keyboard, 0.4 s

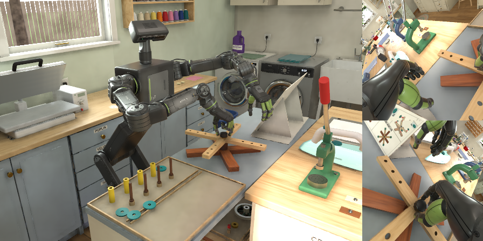R 180 564 1283, 0 100 0, 100 0 -9, 21, tips 16 22 125, 14 73 126, 6 43 70, -9 40 63, -21 39 57. L 340 508 1347, 0 100 0, -57 0 82, 65, tips 15 -7 125, 21 -86 125, 4 -86 126, -12 -87 122, -27 -89 109. Base. Camera 663, -1 36 93, 100 2 0

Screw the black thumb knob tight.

R> x12 thumb -21 11 -1 index 20 -10 -1
